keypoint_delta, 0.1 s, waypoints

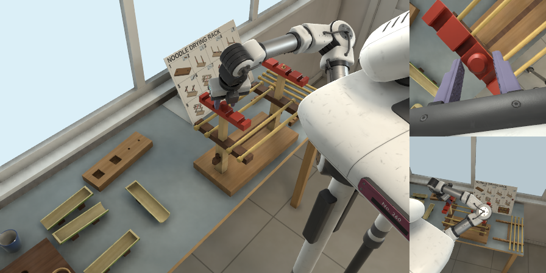R 60 748 858, -8 94 34, 97 -1 25, 40. Base. Camera 1100, 0 72 69, 100 0 0

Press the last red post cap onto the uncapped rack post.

R503479494497501499497502499 B500500500
